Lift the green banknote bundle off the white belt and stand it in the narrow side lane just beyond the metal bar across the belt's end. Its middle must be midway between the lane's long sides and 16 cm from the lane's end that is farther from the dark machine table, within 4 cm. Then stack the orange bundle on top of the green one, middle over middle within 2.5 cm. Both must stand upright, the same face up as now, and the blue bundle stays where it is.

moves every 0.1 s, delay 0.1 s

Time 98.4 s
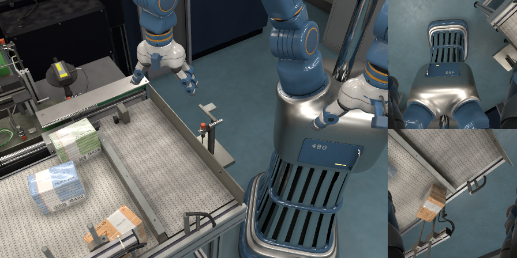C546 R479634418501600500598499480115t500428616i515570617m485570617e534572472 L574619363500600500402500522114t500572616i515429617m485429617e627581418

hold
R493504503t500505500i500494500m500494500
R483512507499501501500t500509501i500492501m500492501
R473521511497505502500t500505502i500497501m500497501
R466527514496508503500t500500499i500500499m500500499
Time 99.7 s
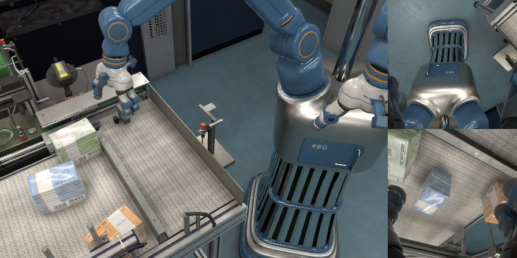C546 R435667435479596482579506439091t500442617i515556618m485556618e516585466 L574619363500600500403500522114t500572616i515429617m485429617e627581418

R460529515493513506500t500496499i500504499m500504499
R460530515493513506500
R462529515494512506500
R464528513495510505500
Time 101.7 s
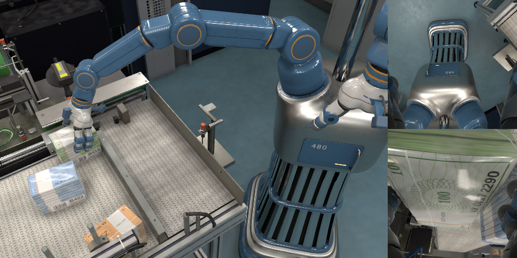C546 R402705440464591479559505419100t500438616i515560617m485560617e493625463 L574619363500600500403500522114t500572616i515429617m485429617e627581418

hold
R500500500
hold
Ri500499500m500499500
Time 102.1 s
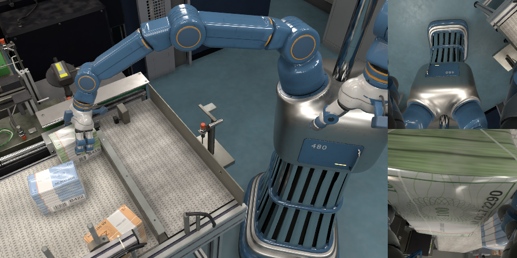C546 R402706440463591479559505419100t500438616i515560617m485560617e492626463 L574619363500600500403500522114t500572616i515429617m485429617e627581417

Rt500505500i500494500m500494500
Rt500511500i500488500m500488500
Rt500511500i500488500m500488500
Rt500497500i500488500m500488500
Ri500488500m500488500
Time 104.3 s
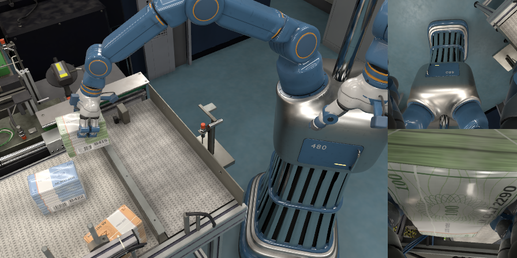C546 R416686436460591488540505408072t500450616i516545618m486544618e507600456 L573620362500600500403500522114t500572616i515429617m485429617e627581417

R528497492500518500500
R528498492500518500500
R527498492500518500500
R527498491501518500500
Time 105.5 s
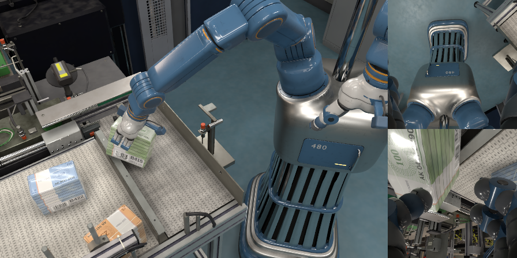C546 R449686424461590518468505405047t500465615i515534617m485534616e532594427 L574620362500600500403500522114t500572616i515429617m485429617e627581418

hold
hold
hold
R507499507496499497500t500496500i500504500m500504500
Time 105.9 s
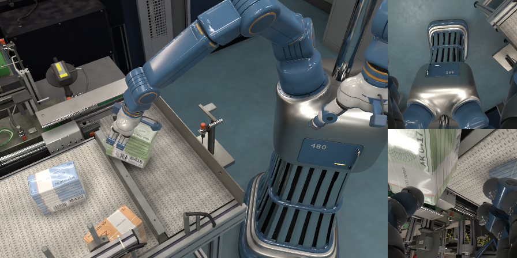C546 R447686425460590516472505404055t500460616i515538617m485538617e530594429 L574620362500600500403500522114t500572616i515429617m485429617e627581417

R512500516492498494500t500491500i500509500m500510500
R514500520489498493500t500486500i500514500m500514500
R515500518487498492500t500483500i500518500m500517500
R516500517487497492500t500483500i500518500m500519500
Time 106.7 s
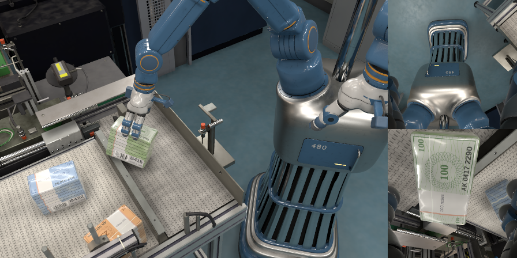C546 R459686440480597484477480405106t500435616i515563617m485564617e524580461 L574619363500600500403500522114t500572616i515429617m485429617e627581417

R503500503
R500500500500500499500
R500500500
hold
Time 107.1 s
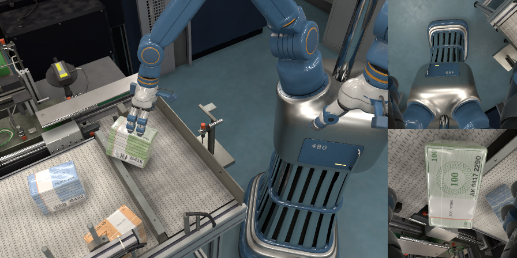C546 R460686441482597483477478405108t500434616i515565618m485564617e524580463 L574619363500600500403500522114t500572616i515429617m485429617e627581418

R499501500
R491506499
R483512498500501500500
R481519497
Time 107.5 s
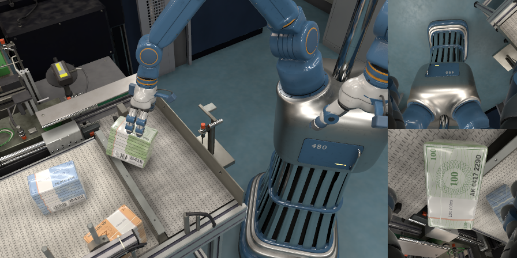C546 R456689440482597483476479405108t500434616i515565618m485564617e520583460 L574619363500600500403500522114t500572616i515429617m485429617e627581418

R483524496
R488523497
R493520498
R496517498
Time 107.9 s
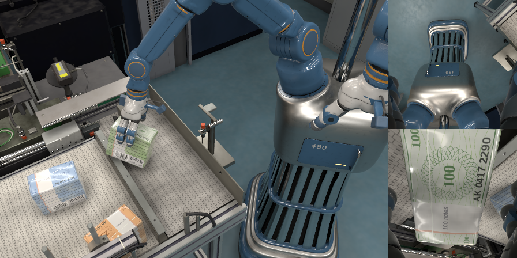C546 R451698439482597483476479405108t500434616i515565618m485564617e513591456 L574619363500600500403500522114t500572616i515429617m485429617e627581418

R497513498
R499506499
hold
hold
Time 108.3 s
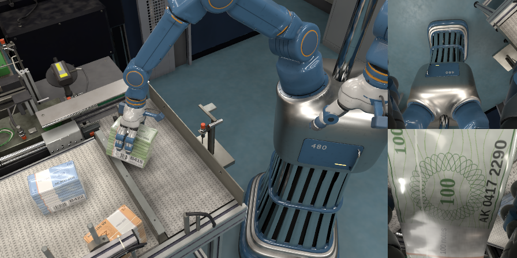C546 R450703438482597483476479405108t500434616i515565618m485564617e511593456 L574619363500600500403500522114t500572616i515429617m485429617e627581418

R500500500
R500500500500501500500t500503500i500498500m500497500
Rt500509500i500492500m500492500
Rt500513500i500489500m500488500
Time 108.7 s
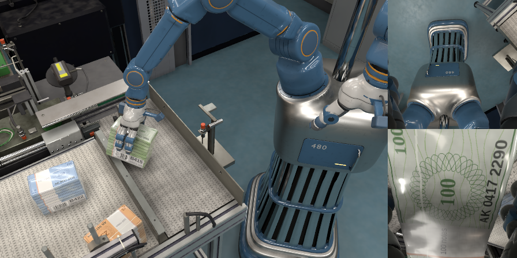C546 R450703438481597483475478406102t500437616i515562618m485561617e511593455 L574619363500600500403500522114t500572616i515429617m485429617e627581417

Rt500512500i500489500m500488500
Rt500512500i500489500m500488500
Rt500512500i500489500m500488500
Rt500499500i500489500m500488500
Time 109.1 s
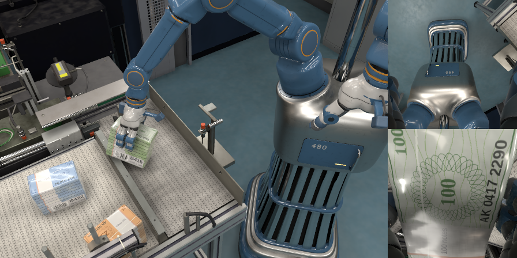C546 R450703438481597483475479406079t500448616i515551618m485549617e511593455 L574619363500600500403500522114t500572616i515429617m485429617e627581417

Ri500489500m500500499
Rt500507500i500499500m500496500
Rt500517499i500497499m500493499
Rt500523497i500493498m500487498
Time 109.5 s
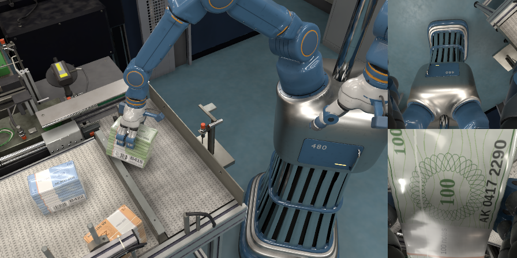C546 R450703438481597483475479406075t500448616i515545618m485545617e511593455 L574619363500600500403500522114t500572616i515429617m485429617e627581417

Rt500520497i500490498
Rt500520497i500488499m500484498
hold
hold
R504490496
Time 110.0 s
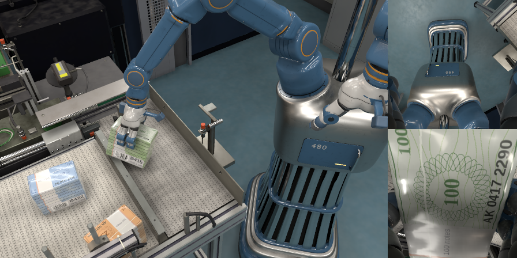C546 R450703439481597483475479406072t500451616i515546618m485546617e511593456 L574619363500600500403500522114t500572616i515429617m485429617e627581417

R509479492
R515468488500502499500
R520459486500505498500e527477495
R522464485500511496500
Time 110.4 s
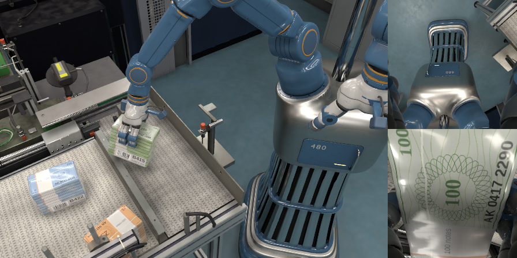C546 R456692434483597484471479407072t500451616i515546618m485546618e520586454 L573619363500600500403500522114t500572616i515429617m485429617e627581417

R520475484501515494500
R521486483501517492500
R522493482501518492500
R524500482501517492500
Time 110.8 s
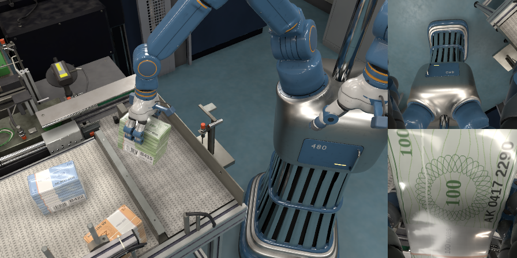C546 R464685427489599488450484415072t500451616i515546618m485546618e527582449 L573620363500600500403500522114t500572616i515429617m485429617e627581417

R524504482501517492500
R523508484501517492500
R523512485501516493500
R522518486501515493500
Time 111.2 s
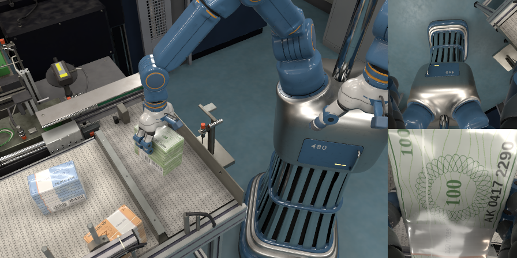C546 R475689419499600492428494431072t500451616i515546618m484546618e530585441 L573620363500600500403500522114t500572616i515429617m485429617e627581417

R519521488500513494500
R514522492500507497500
R509518496
R505509499500500500500
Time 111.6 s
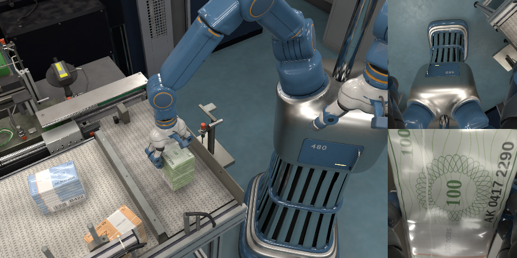C546 R482700414505600493418500443072t500452616i515546618m484546618e528590435 L573620362500600500403500522114t500572616i515429617m485429617e627581418

R502500500
hold
hold
hold
hold
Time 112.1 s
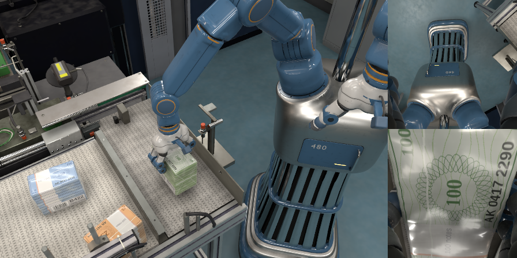C546 R483702413505600493418500443072t500452616i515546618m484546618e528590435 L573620363500600500403500522114t500572616i515429617m485429617e627581417

R501496501
R501495501
hold
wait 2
R501504501500500501500
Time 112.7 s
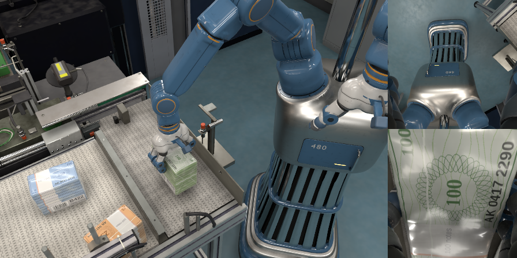C546 R483701414505600493418500443072t500452616i515546618m484546618e528590435 L573620363500600500403500522114t500572616i515429617m485429617e627581417

R501510502500500502500
R502511502500500503500
R502508502
R502506502499500502500
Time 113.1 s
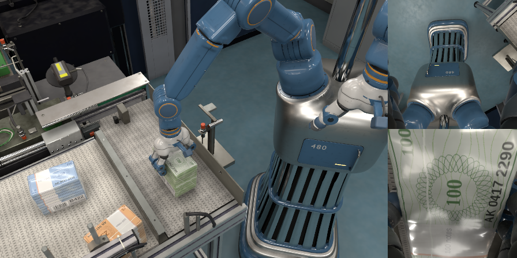C546 R483707414501600493418497443072t500452616i515546618m484547618e527592434 L573620363500600500403500522114t500572616i515429617m485429617e627581417

R501504502e499503496
R501504501t500517498i501486498m501483497e500504495
R501504501e499503498
Re498503500
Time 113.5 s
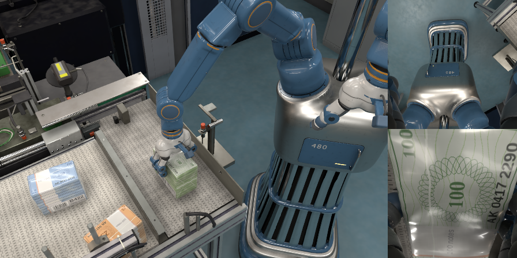C546 R483707414501600492418496443072t500453615i515547618m485548618e527593433 L574620363500600500403500522114t500572616i515429617m485429617e627581418

hold
R501506501t500512499i500489499m501486498
Rt500504500i500496500m500495500
Rt500499500i500500501m499500500
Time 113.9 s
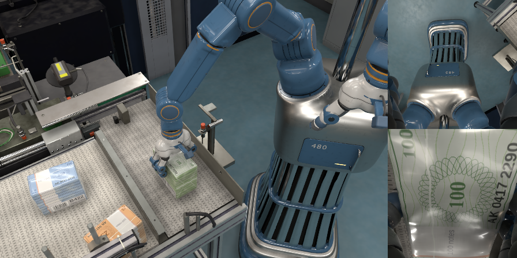C546 R483708414500600492418496443073t500453615i515548618m485548618e527593432 L574619363500600500403500522114t500572616i515429617m485429617e627581418

R502502502t500498500i500501500m500501500
Rt500498500i500501500m500501500
R502500502t500497500i500501500m500501500
R502497502t500493500i500504500m500504500
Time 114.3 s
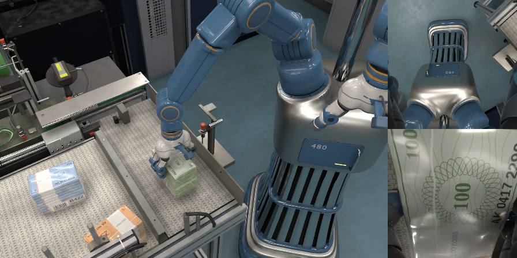C546 R483708414500600492418495443077t500451615i516551618m485551617e527593433 L574619363500600500403500522114t500572616i515429617m485429617e627581418

R502488501t500488500i500511499m500510500
R500476500t500488501i500513499m500512500
R498465498500503500500i500509499
R496459494499507500500t500496500i500503500m500503500
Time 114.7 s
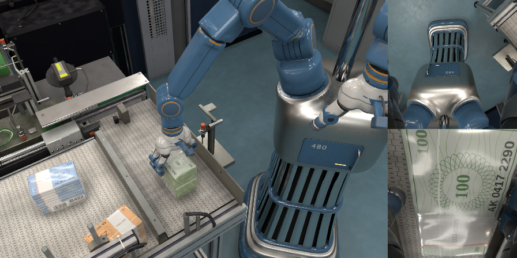C546 R483698414500600492417495445101t500438616i516562617m485562618e531587435 L574619363500600500403500522114t500572616i515429617m485429617e627581417

R492465490497512500500i500499500
R489475487496516499500
R487484485496517499500m500499500
R486489483496517500500
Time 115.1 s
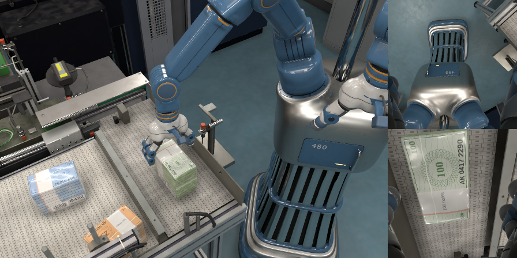C546 R480687409499599487408494461102t500437616i516562617m485562618e534584437 L574619363500600500403500522114t500572616i515429617m485429617e627581418

R486493482496517500500
R486496481496517500500
R485498481496517500500
R485499481496518500500
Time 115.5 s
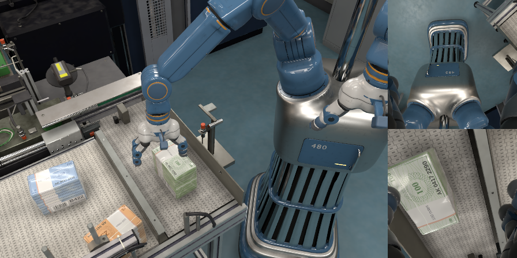C546 R473684400495598482401492487102t500437616i516562617m485562618e534588432 L574619363500600500403500522114t500572616i515429617m485429617e627581418

R485500482496518500500
R486500481495517500500
R486500481495517500500
R485500481496517500500
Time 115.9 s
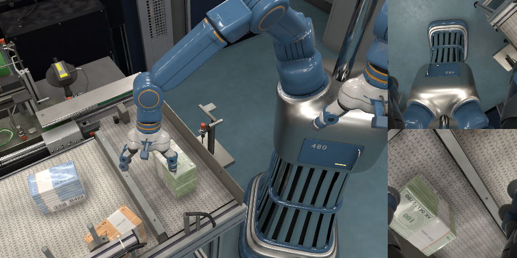C546 R467684391490597478401493515102t500437616i516562617m485562618e533593427 L574619363500600500403500522114t500572616i515429617m485429617e627581418

R485500481496517500500e500515485
R485500481495517500500e500516486
R486500481495517500500
R485501482496517500500
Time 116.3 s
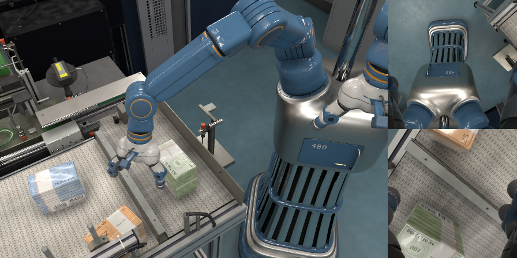C546 R460685382484596475409496541102t500437616i516562617m485562618e532600421 L574620363500600500403500522114t500572616i515429617m485429617e627581418

R484501482496518500500
R484501482496518500500
R485501480496517501500
R485501480496517501500
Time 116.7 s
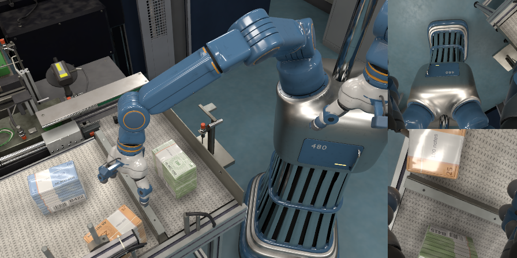C546 R453685374478594475423499564102t500437616i516562617m485562618e531609416 L574619363500600500403500522114t500572616i515429617m485429617e627581418

R483501479496517500500
R482503477496515500500
R482505477497510500500
R485505480498505500500
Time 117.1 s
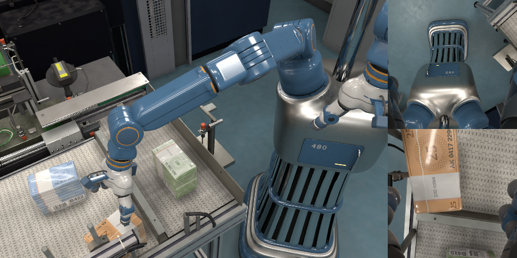C546 R444686362472593476442503581102t500437616i516562617m485562618e525622413 L574619363500600500403500522114t500572616i515429617m485429617e627581418

R491503489
hold
hold
hold
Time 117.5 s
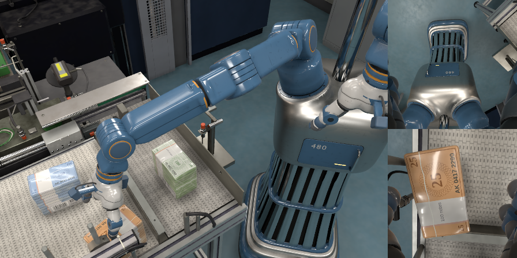C546 R442687359472593476443504582102t500437616i516562617m485562618e522627414 L574619363500600500403500522114t500572616i515429617m485429617e627581418

R504508496501500500500
R506518492
R505525493501500500500
R503527497501501500500
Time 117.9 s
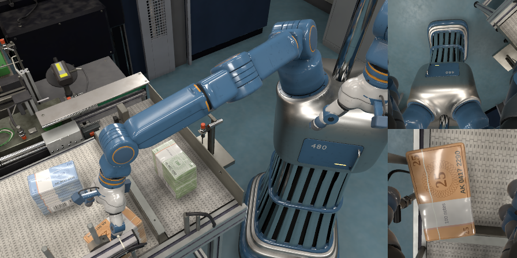C546 R443693357472593477443503582102t500437616i516562617m485562618e522631413 L574619363500600500403500522114t500572616i515429617m485429617e627581417

R502525499
R501521500
R501517500
R500512500
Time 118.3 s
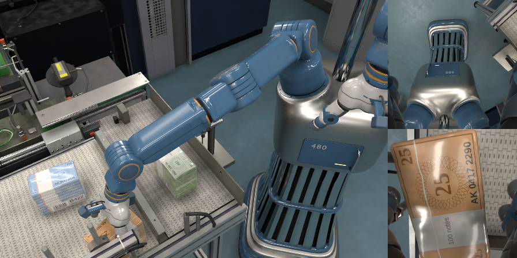C546 R444704356472593478444502583102t500437616i516562617m485562618e522637412 L574619363500600500403500522114t500572616i515429617m485429617e627581418

R500507500
hold
hold
Rt500499500
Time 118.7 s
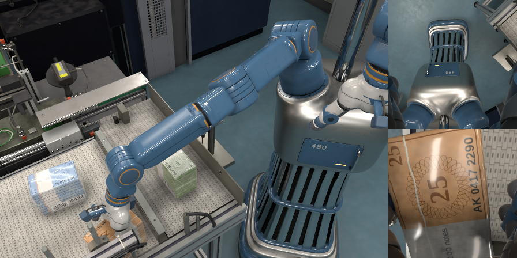C546 R444706356472593478444503583102t500437616i516562617m485562618e521638412 L574619363500600500403500522114t500572616i515429617m485429617e627581417

Rt500503500i500497500m500498500
Rt500508500i500492500m500493500
Rt500512500i500488500m500489500
Rt500499500i500488500m500489500
Ri500488500m500489500
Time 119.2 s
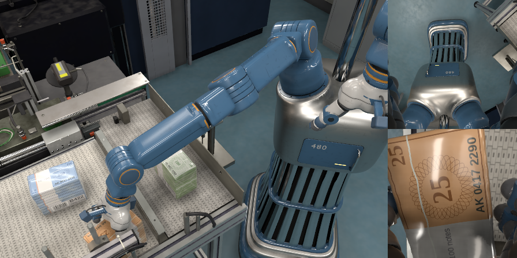C546 R444706356472593477444503583086t500442616i516550617m485551618e521638412 L574619363500600500403500522114t500572616i515429617m485429617e627581417

Ri500488500m500489500
Ri500493500m500489500
Ri500495500m500501500
Rt500501500i500499500m500500499
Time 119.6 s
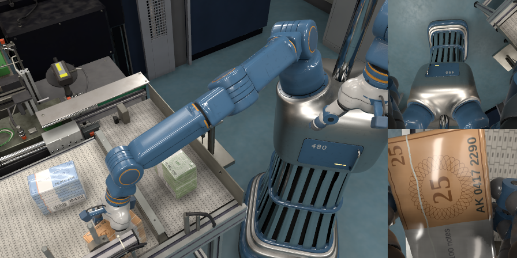C546 R444706357472593478444503583082t500439616i516541617m485547618e521638412 L574619363500600500403500522114t500572616i515429617m485429617e627581417

Rt500508501i500496499m500496499
Rt500514501i500491498m500490498
Rt500519501i500488498m500486498
Rm500486498
Rt500518499i500487497m500483497
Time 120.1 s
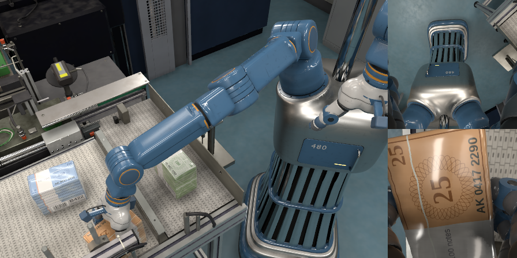C546 R444706356472593478444503583074t500445616i516539617m485545617e521638412 L573619363500600500403500522114t500572616i515429617m485429617e627581417

Rt500517499
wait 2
R500490503
R498480506
R496464509500499501500
R497453513e506471502
